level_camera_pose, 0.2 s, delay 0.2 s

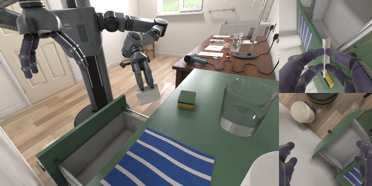R -296 152 457, 0 100 0, 99 0 16, 151, tips 22 -87 176, 22 87 176, -22 87 176, -22 -87 176. L 8 300 547, 20 60 -77, -3 79 61, 0, tips 22 8 176, 22 -10 177, -22 -11 177, -22 8 177. Camera 1160, -4 52 86, 100 8 0
R426538364500600500599500516151t500500500i500500500m500500500r500500500 L502575387520560423497579561000t500500500i500500500m500500500r500500500

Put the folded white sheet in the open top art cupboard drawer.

L497575381509563423504577564000t500472483i500543473m500544472r500458473
